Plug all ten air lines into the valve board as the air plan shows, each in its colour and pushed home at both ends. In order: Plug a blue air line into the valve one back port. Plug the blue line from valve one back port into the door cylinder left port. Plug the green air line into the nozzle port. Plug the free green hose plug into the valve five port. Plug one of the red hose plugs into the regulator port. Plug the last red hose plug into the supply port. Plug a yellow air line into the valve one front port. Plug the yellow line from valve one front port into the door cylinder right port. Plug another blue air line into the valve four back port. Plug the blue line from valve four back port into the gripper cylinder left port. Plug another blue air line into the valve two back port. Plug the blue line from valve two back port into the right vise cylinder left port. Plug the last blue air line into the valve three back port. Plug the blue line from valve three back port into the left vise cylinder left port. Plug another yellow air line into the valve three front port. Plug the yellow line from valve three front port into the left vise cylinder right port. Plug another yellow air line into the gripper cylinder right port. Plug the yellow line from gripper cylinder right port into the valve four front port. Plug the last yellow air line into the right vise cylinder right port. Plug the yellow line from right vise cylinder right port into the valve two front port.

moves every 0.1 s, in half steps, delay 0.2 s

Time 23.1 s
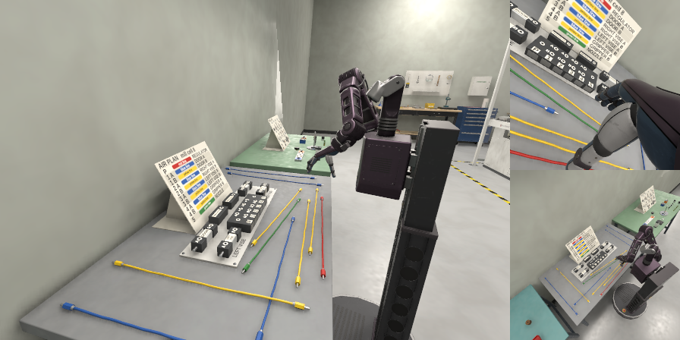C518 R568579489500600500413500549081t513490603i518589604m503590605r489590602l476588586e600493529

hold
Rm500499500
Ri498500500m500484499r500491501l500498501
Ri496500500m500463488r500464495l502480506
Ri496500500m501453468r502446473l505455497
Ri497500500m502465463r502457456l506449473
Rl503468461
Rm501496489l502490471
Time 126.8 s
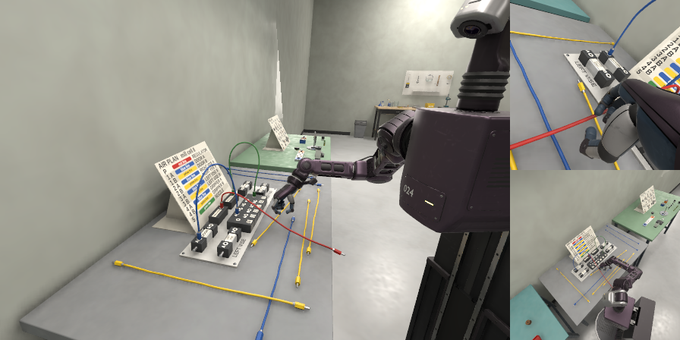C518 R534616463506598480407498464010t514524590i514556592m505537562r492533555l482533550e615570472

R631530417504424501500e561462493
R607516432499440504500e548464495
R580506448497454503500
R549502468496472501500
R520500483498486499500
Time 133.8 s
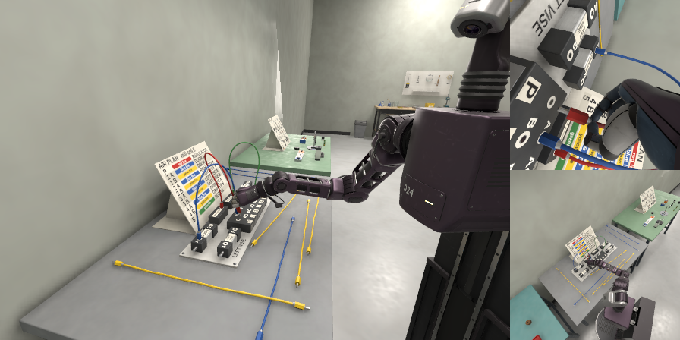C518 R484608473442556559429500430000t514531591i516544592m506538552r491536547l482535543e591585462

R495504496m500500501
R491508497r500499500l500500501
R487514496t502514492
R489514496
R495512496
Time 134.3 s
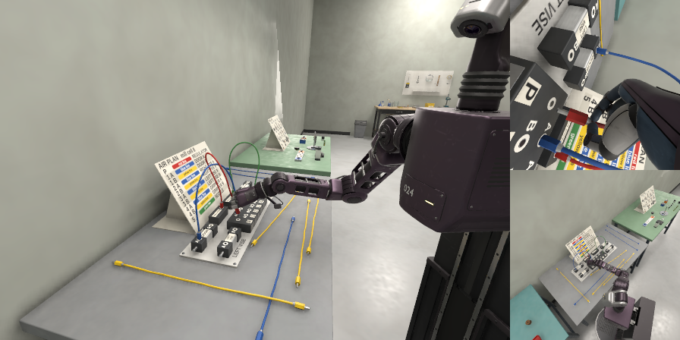C518 R483609473442556559429500430000t514531592i516544592m506538552r492536546l481536542e590585461

hold
R501502498
hold
hold
hold
hold
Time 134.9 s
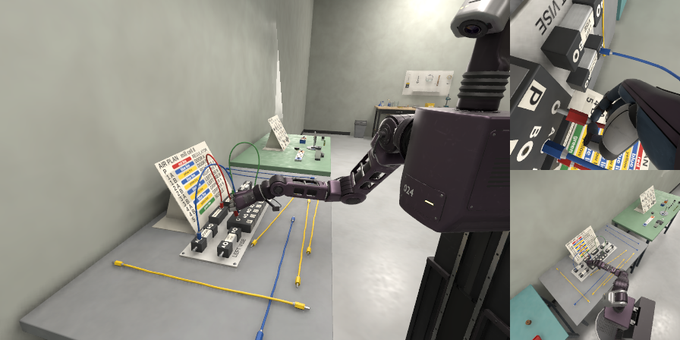C518 R482612473442556559429500430000t514531592i516544592m506538552r492536546l481536543e589586461

hold
R503498499
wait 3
R499500496
R500502494
R500506494
R501508496
hold
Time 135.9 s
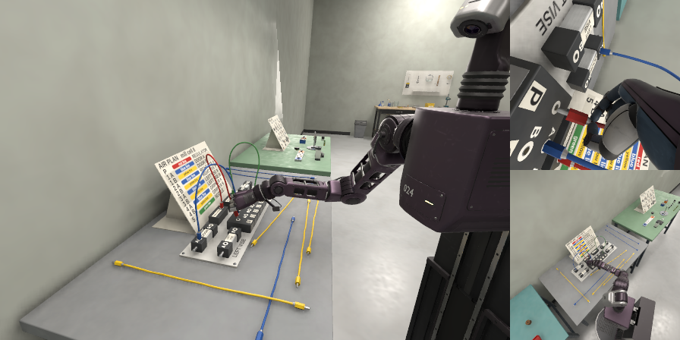C518 R482612473442556559429500430000t514531592i516544592m506538552r492536546l481536543e589586460

R503504497
R506502496
R508502496t503517490i503486491
R510500495t503519487i503484488
R512500496t504521485i504482486
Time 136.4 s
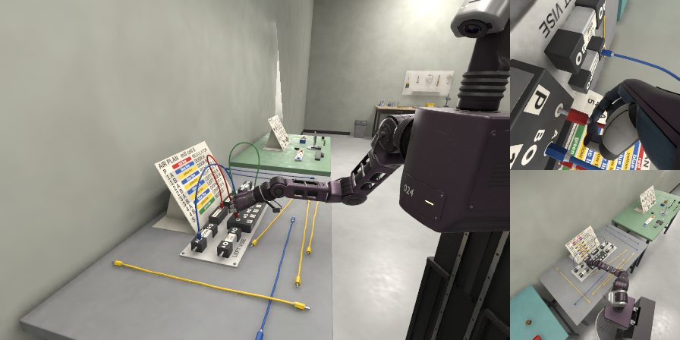C518 R482613472442556559429500430000t514531592i516545592m506538552r492536546l481536543e589586460

R512500496t505523483i505480484
R512502496t505525481i505479482
R513502494t506525480i506478481
R513502494498500499500e511508493
R509504497e508508494
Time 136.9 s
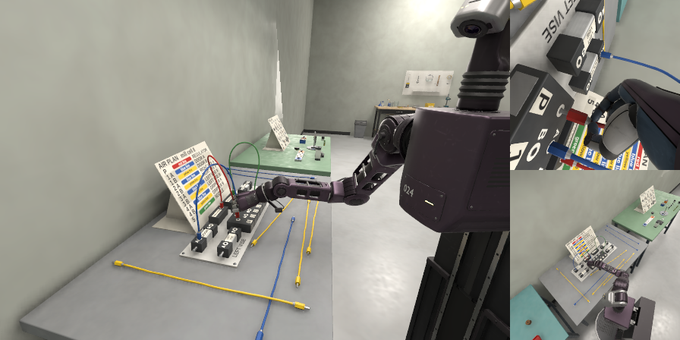C518 R484612472442556559429500430000t514531592i516545592m506538552r492536546l481536543e592586460

R505508497i506478480e503504497
Re502500501
hold
hold
R504508501t506527478i506476478
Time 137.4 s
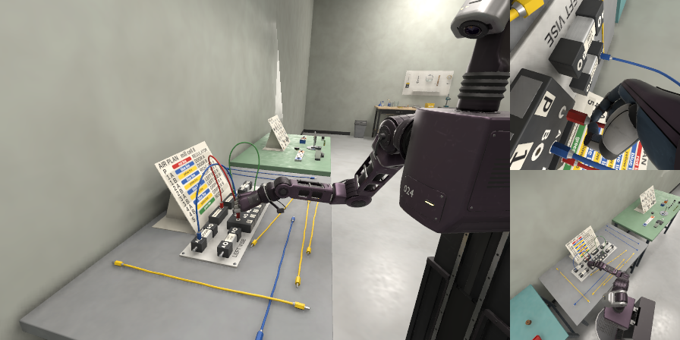C518 R486612471441556559429499430000t514531592i516545592m506538552r492536546l481536543e593588459

R505512504t506527477i506476477
R506516502
R504522499
R504522499t506527477
R504526499
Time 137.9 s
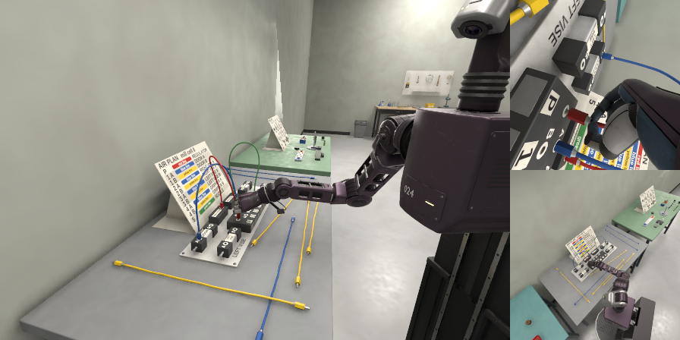C518 R486613472441556559429499430000t513532592i516545592m506538552r492536546l481536543e593587459

hold
R503524499i507475477
hold
hold
hold
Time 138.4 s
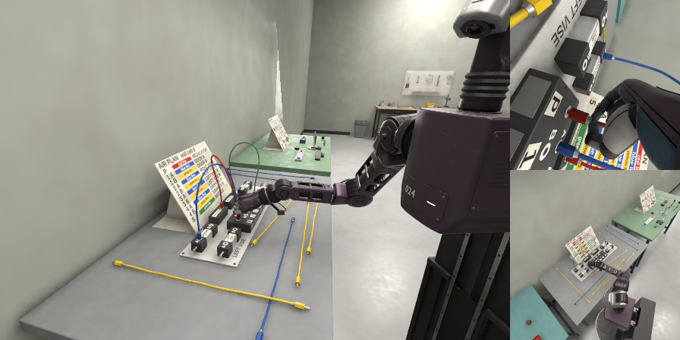C518 R486614472441555559429498430000t513533591i515546592m506538552r492536546l481536543e593587459

hold
hold
hold
hold
R503514499
R502516501
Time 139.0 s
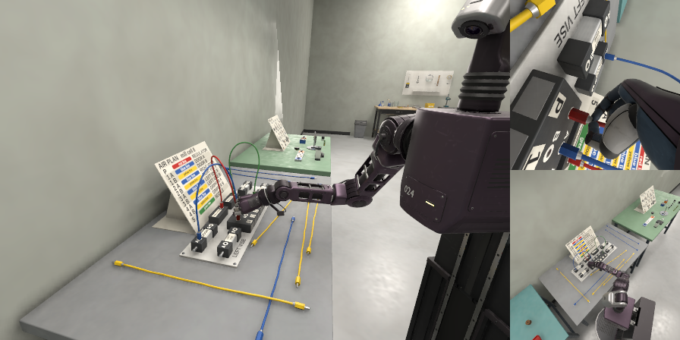C518 R486615472441555559429499430000t513533592i515546592m506538552r492536546l481536543e593588459

R502518501
R503520499
hold
hold
R503514499t506524480i506476480m500500501r500500501l500499501
R503510499t503512491i503487490m500499504l501499503
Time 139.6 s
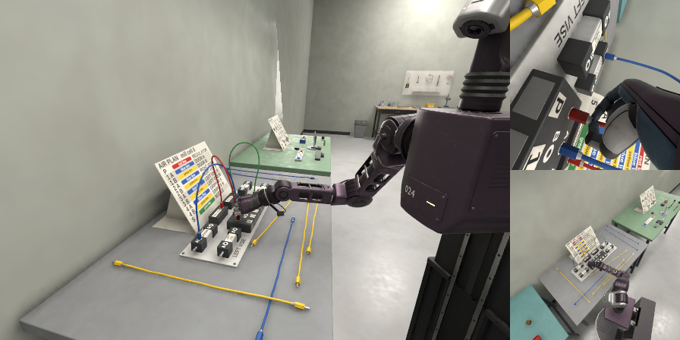C518 R486615472441555559429499430000t513533591i515547592m506538552r492536546l481536543e593588459

R503506499t502498498i500502498m500497507r500499504l501499504
R503504499t501491500i499509499m500499506r500498505l501499504
R503502499t502490501i499509500l500499503
R501498498t501491501i499508501m500500502l500499503
R504492493t500497499i500502500m500500503r500500502l500499503
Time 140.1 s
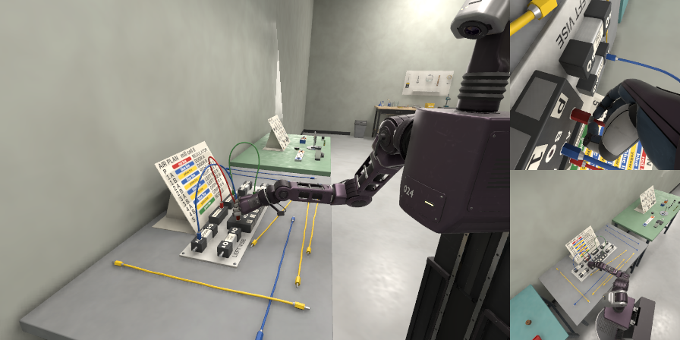C518 R486616472442556559429499430003t514528591i515552591m506536559r492534551l482534547e593588459

R510482489l501500504
R518464483r500500502l501500504
R523446480t500501500i500499500r500500502
R525428483l500499500
R523420487l500500499
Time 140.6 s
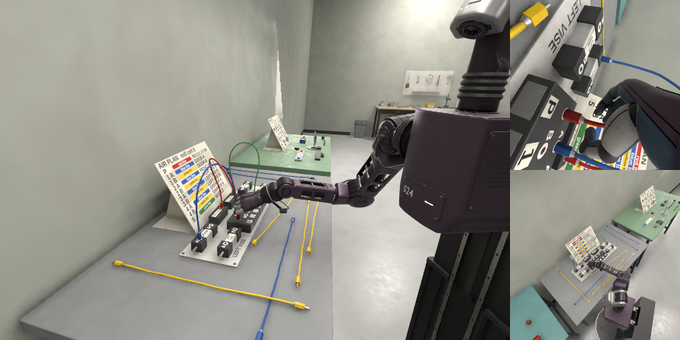C518 R489611470442556559429500430010t514523590i515556591m506536562r492534554l482533552e595588459

R518430491e506488513
R512450496l500500499
R505474497l500500499
Rl500500499
hold
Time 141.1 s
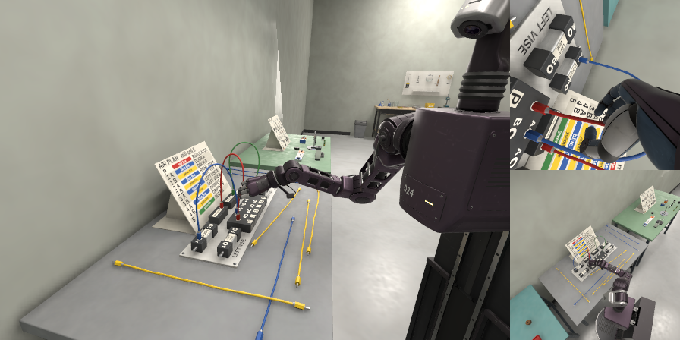C518 R493596468442556559429500430009t515524590i515555591m506536562r492534555l482533551e598585462

hold
hold
hold
R499502491498500499500
R494510473492496497500
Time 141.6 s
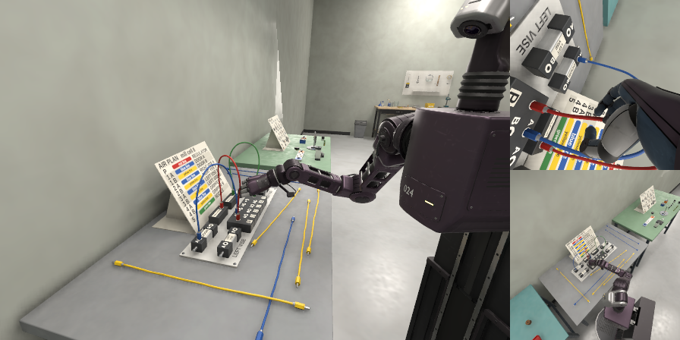C518 R493595468442556559429500430009t515524590i515555591m506536562r492534555l482533551e598585462

R486520441484490492500
R481534405473482487500e469502498
R481542374465478480500e458500499
R487550346458472474500e451500496
R499552323454468466500e443498494
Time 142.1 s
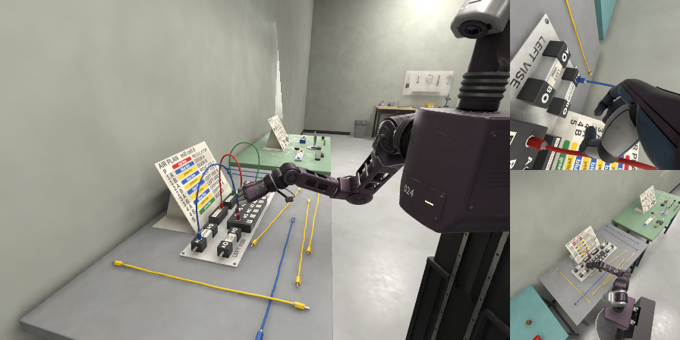C518 R491600455442567546434494425009t515524590i515555591m506536562r492534555l482533551e595586461

R518552312453464457500e437496492
R539550311456462450500e433492493
R560546324462464443500e433488493
R578542340469466439500e433484493
R588536367478468438500e439482493
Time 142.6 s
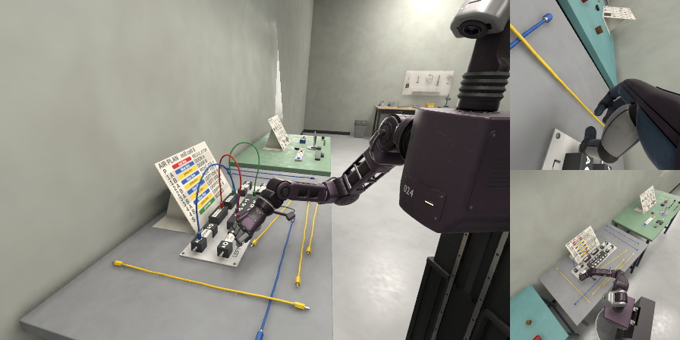C518 R495614411462593504452484413009t515524590i515555591m506536562r492534555l482533551e581586459

R593532396488472441500e443480494
R591528421493476445500e449480496
R583524445499480451500e459482497
R569518464501484458500e466484495
R551512479504488470500e475486498
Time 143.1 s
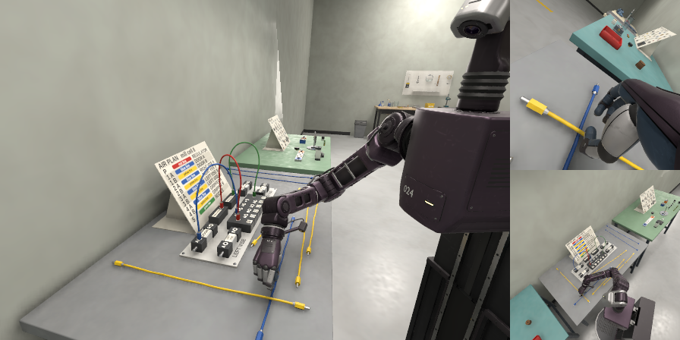C518 R517622383510599488468492406009t515524590i515555591m506536562r492534555l482533551e567582457

R531506489502494480500e485490499
R516502495e494496500
hold
hold
R501500498
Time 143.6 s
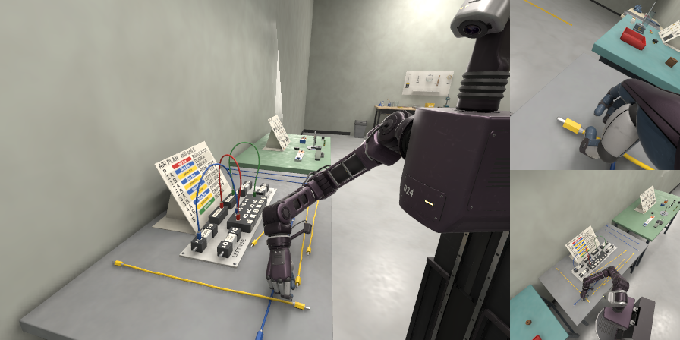C518 R527624380530595492473500404009t515524590i515555591m506536562r492534555l482533551e561579456

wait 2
R503510497
R505520497
R508534496
R508542496
R508538496
R505530497502500501500
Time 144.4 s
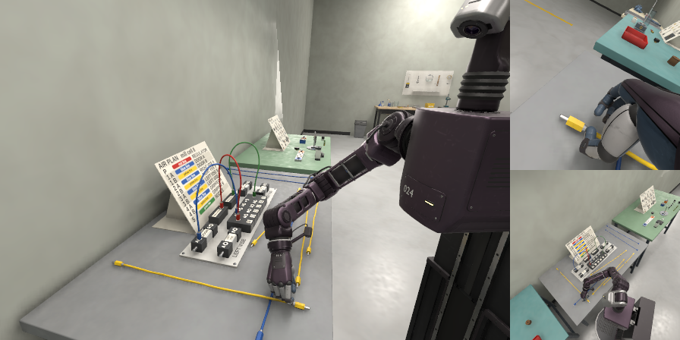C518 R528628379530595492473500404009t515524590i515555591m506536562r492534555l482533551e562581455

R503518499
R501512498
hold
hold
Rt500504501i501496501
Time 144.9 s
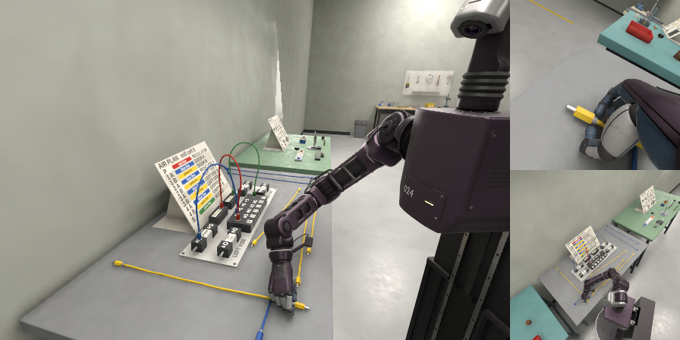C518 R529635379530595492473500404009t515524590i515555591m506536562r492534555l482533551e564583454

hold
Rt500504500i500495500
Ri500495500
Rt500498500i499500500
Rt500501499i501496499m500500499l500500499
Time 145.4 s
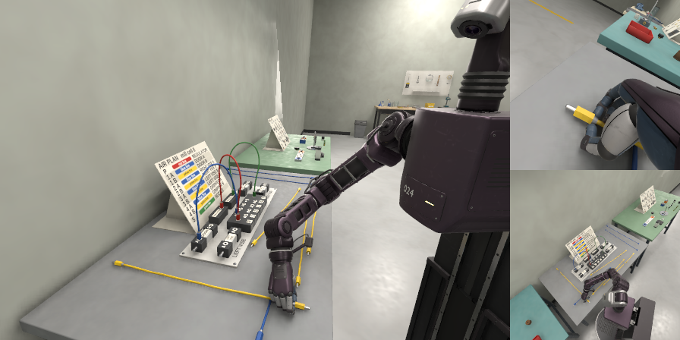C518 R529634379530595492473500404003t515527590i515551592m506536562r492534555l482533551e564583454

Rt500506497i501493496m500500498r500500497l501500498
Rt501509496i502490495m500500497
Ri501493497l501500498
Rt500504499i500496499m500500497r500500498l501500498
Rt500503500i500497500r500500498l500500498
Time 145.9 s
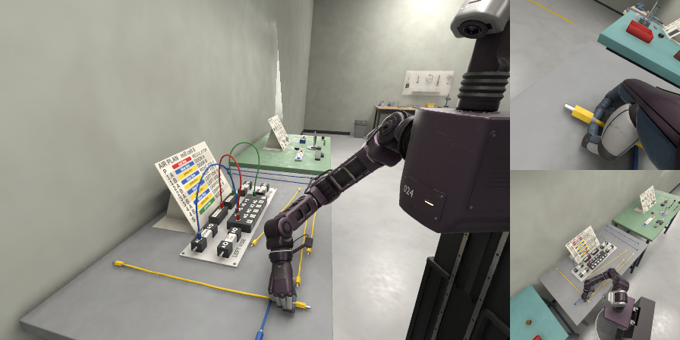C518 R529635379530595492473500404000t515529589i516546590m506536560r492534553l483533549e564583454

Rm500500497r500500498l500500498
Rt500504499r500500498l500500498
Rt500506498i501495498m500500497r500500498
R501498498t501510496i502490495r500501498l500501498
R501494498t502516491i503485490m500501499l500501499
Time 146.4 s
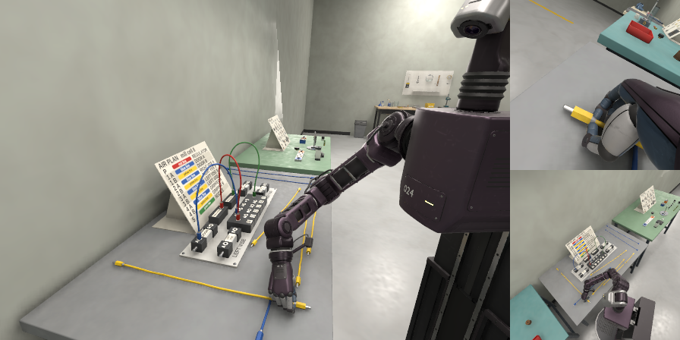C518 R529635379530595492473500404000t515529590i516546591m506536556r492534550l482533546e564583454

R500482500t503518489i504483488m500501499l500501499
R500462500t502514493i503487492m500501498r500501498l500501499
R499438504t501511495i502490494
R497412509l500501499
R496398518501498504500t501513493i502488493r499501499
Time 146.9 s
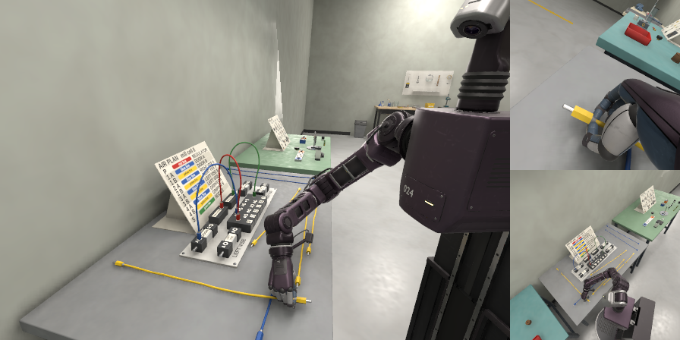C518 R529630379530595492473500404000t515530590i516545591m506537553r492535548l482534544e563582455

R499396527503496511500t502515491i503486491
R501408540503496522500t502518490i503484489
R504426552505494531500t503520488i504482487
R507448563505492537500t503522486i504481485
R507468574505492542500t504523484i505479483
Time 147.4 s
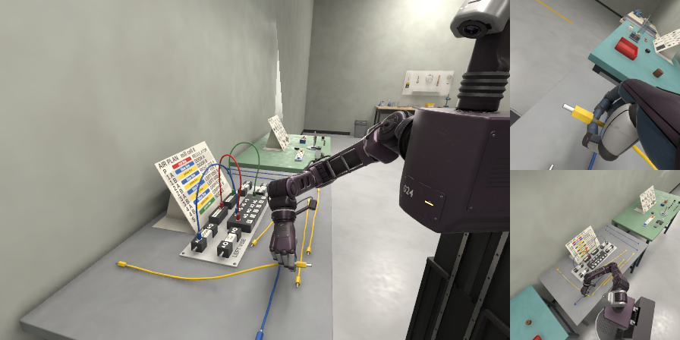C518 R528607387519598494475499403000t515530590i516545591m506538552r491536547l482535543e561572464

R507486582505492542500
R507496587506492540500t503519488i504482487
R507500589506492540500t502515491i503486491m500501499r500501499l500500499
R507502589505494542500t501511494i502489494
R505502588507494542500
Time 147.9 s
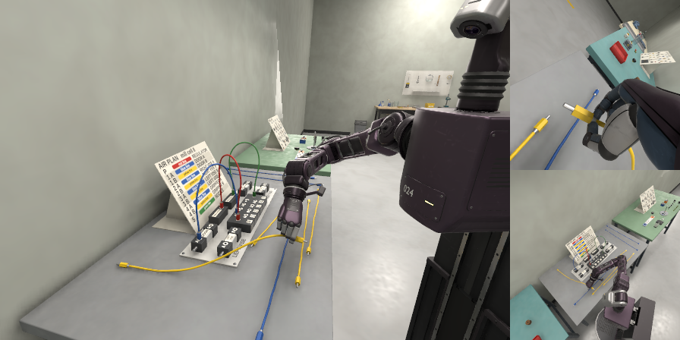C518 R528601406485599498483496402000t515531590i516545591m506538552r491536547l482535543e575555480

R505502588507492542500
R504502590507492542500m500500501r500500501
R504502590505492542500l500500501
R504502590505492542500t502515492i503487491
R505502588505492542500t502517490i503485489
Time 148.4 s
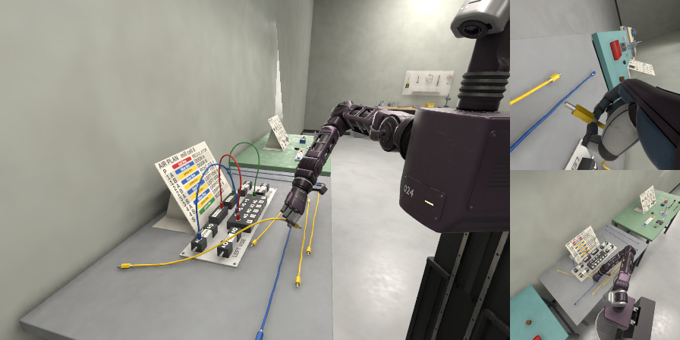C518 R528601429452587501490496401000t515530590i516545592m506538552r491537546l481535542e585523488

R503504587505494542500t503519488i504483487
R502510589507494542500t503521486i504481486l501500500
R491514585506494538500t504523485i505480484
R473516582505496529500t504523484i505479483
R448514575502498520500
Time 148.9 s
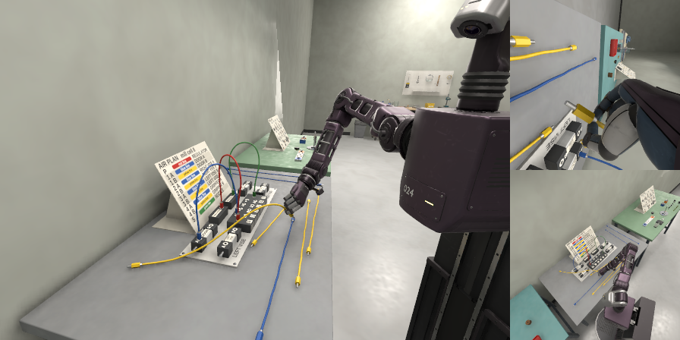C518 R528602451424565501498499400000t515531590i516545591m506538552r491537547l481535543e587512487

R422510571t503519487i504482487
R405506565501500503500t502515491i503486491m500500499r500500499l500500499
R398504566502500501500t501512493i502488493
R400506562t502515491i503486491
R405510553t502518490i503484489m500500501
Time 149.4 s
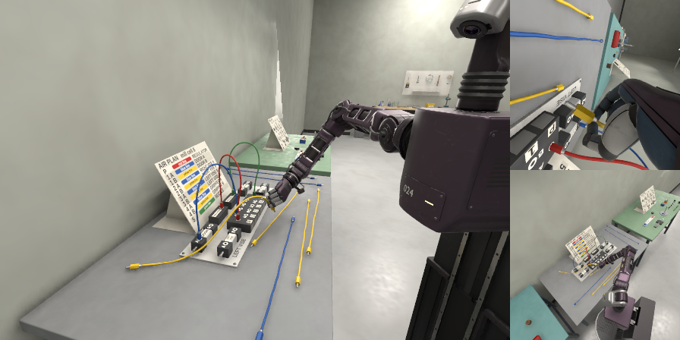C518 R511605469417556499500499400000t515531590i516545591m506538552r491537547l482535542e585523488

R416512538t503520488i504482487r500500501l500500501
R436512523t503522485i504481484
R461508508t504523483i505479482
R483502501t503522485i505480484
Rt502517490i503484489m500500499r500500499l500500499
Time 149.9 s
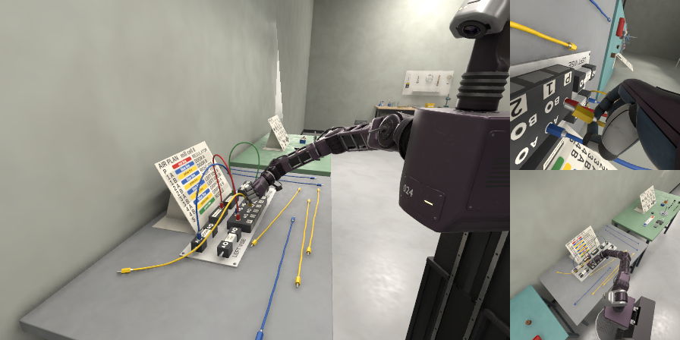C518 R492608480417556500500500400000t515531590i516545591m506538553r492537547l481535543e581546485

R501500498500502500500t501513493i502488493
Rt501511494i502489494
Rl501500500
hold
R501498496
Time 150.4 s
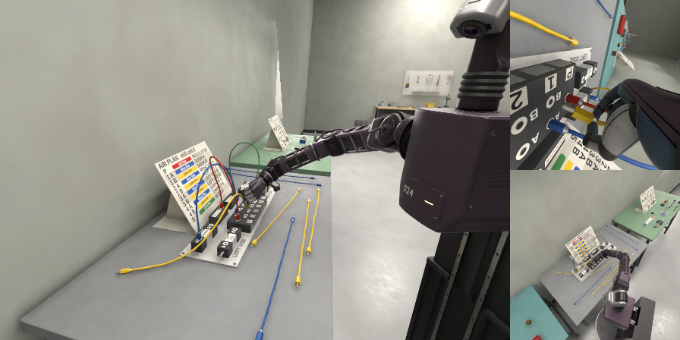C518 R490608480417556500499500400000t515530590i516545592m506538552r492537546l481535542e579548484

hold
R496502494
R490510491501500503500
R485518487501500504500
R485522489501502504500
R489520490499502504500
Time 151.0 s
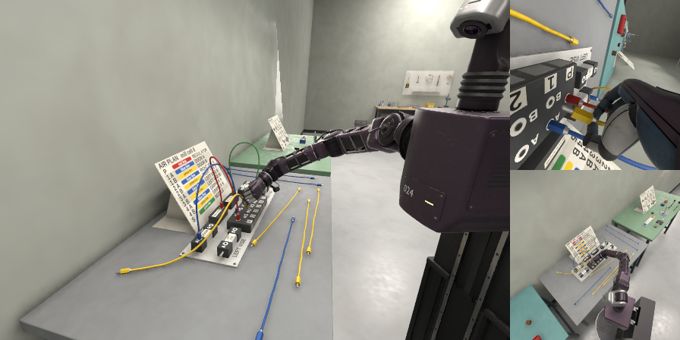C518 R490609479417556500499500400000t515530590i516545592m506538552r492537546l482535542e578549483

R496514494
hold
R501502498
hold
hold
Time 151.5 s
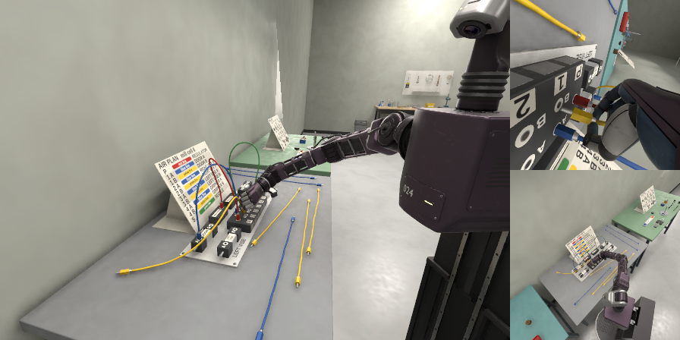C518 R487613478415553501499499400000t514530590i516545592m506538552r492537546l482535542e576554481

hold
R505498497
R509498497
R509502497
R505506497
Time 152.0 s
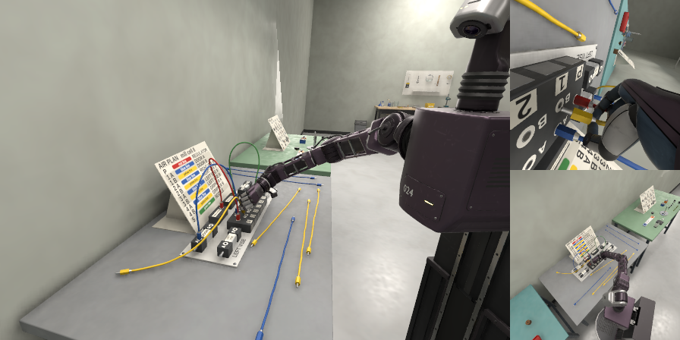C518 R487613478415553501499499400000t514530590i516545592m506538552r492537546l482535542e577554481

hold
R501504498
R504500499
R509500503
R511498506501500498500m500499501r500500501
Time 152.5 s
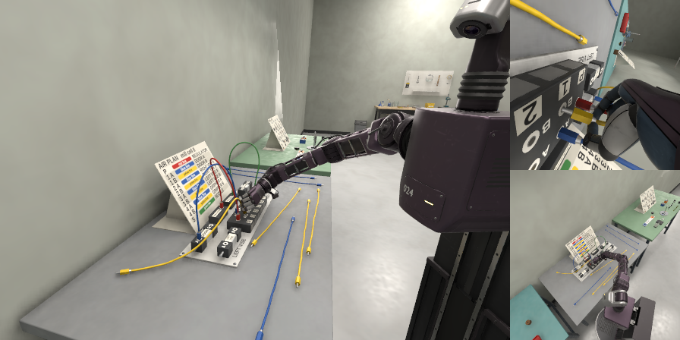C518 R488614478415553501499499400000t514530590i516545592m506538552r492537546l482535542e577554481

R513500506501500496500t502513493i502488492
R513500506501498496500t503515491i503485490l500500501
R513502506501498496500t503517489i503484488
R509504505t503519488i504482486
R506508502t504521486i505480484
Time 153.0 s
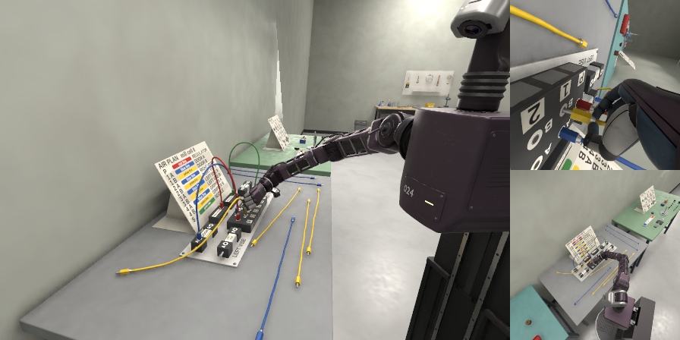C518 R491614479416555501499500400000t514531590i516545592m506537553r492537547l482535542e578552482

R504508501501500498500t504523484i505479482
hold
hold
hold
hold
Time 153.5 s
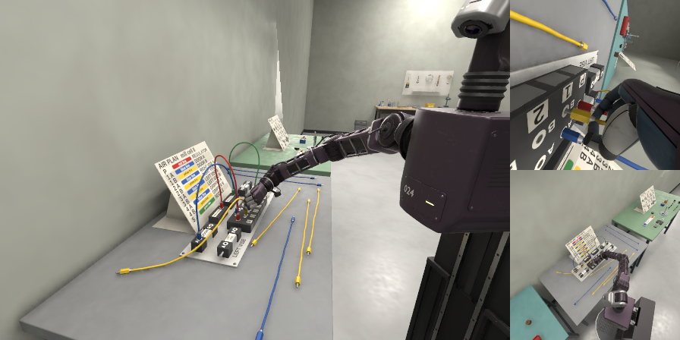C518 R491614480417555500500500400000t514532590i516546591m506537553r492537547l481535543e578552482

hold
R503508503t505523483i506477481
R504510508t505524482i506477480
R504516508t505524481i506476479
R503516503
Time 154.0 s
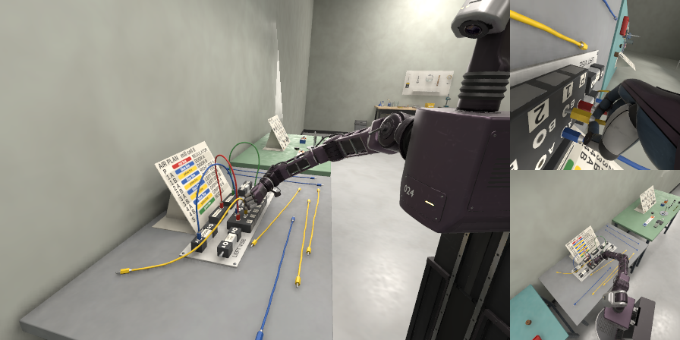C518 R492614480417556500499500400000t514532590i516545591m506537553r492537547l481535543e578553482

R504522501
R506526502
Ri506476480
R504520501
hold
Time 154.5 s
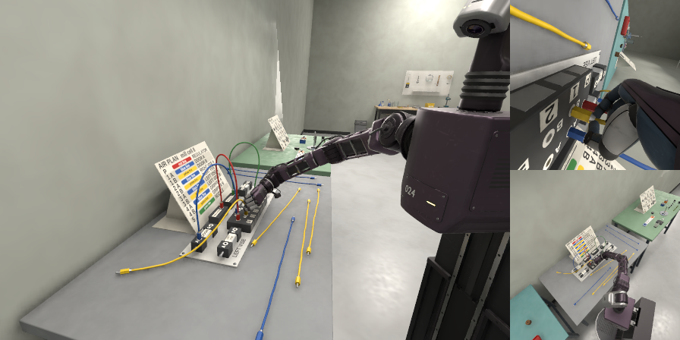C518 R492616481417555500499500400000t514533589i516546591m506537553r492537547l481535543e577555481

hold
hold
R502510501t505523483i506476481
R502506501t503516489i504483488m500500502r500499501l500500501
R502502501t501502499i501498497m499500505r500498505l501498504
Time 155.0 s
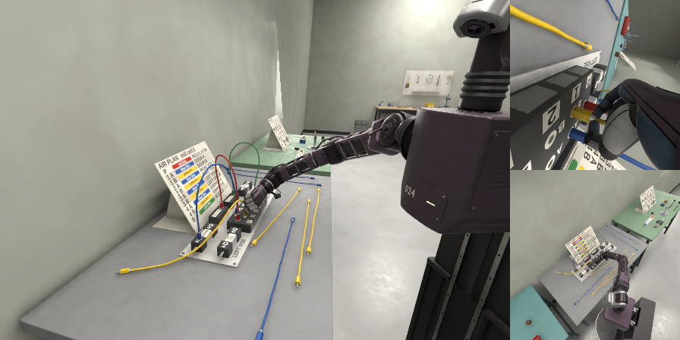C518 R492616481417555500499500400000t514533589i516546591m506537553r492537547l481535543e577555481

R502500501t500492502i499508500m499498507r500498507
R502498501t500490503i499509501m500499505r500499504l501498505
R504498499t500490501i499508501r500500503
R509490497t500496500m500501503r500500503l500500503
R516480497t500500499i500501500r500500504
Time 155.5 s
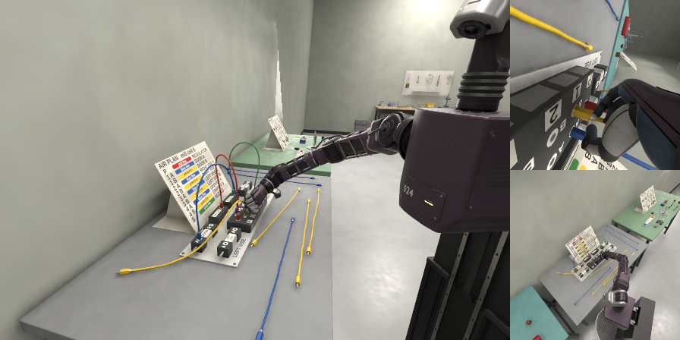C518 R492616481417556501499500400007t514525591i515554592m505536559r492534553l482533548e578554482

R525458502i500499500r500500504
R534438507i500498500m500500501r500500501
R537418510r500500499
R534402511
R531392514
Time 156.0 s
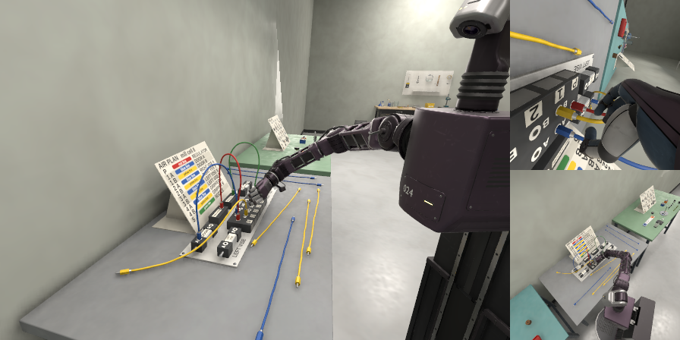C518 R497607482417556501499500400010t514524590i515556592m505537562r492534557l482533550e582545486

R530390516
R530390518
R530390518
R530390518
R530390518
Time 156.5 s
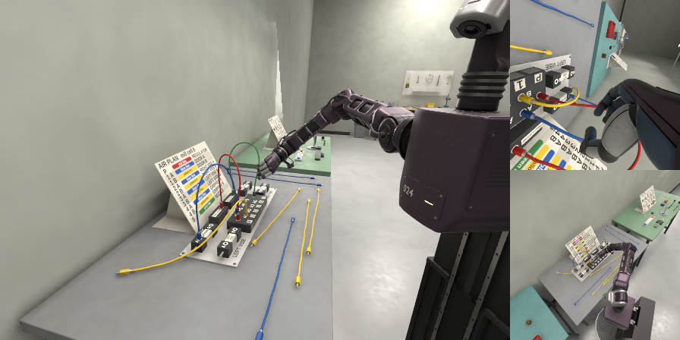C518 R505581487417556501499501400009t514524590i515555592m505537562r492534556l482533550e584514487

R529394516
R527400515
R520422511
R514446509
R507472504
